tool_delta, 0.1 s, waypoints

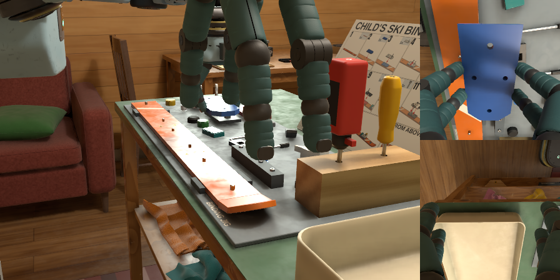R 23 74 309, 0 100 0, -34 0 94, 112, tips 19 -66 131, 19 66 131, -19 66 131, -19 -66 131. L 13 207 914, 0 100 1, 94 0 34, 53, tips 19 34 130, 19 -35 131, -19 -35 131, -19 34 131. Base. Camera 1140, 0 30 95, 100 0 0

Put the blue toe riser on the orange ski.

R500500500500500500500r500500500 L475490541500500501485t500480495i500534489m500534489r500466489 B500500500
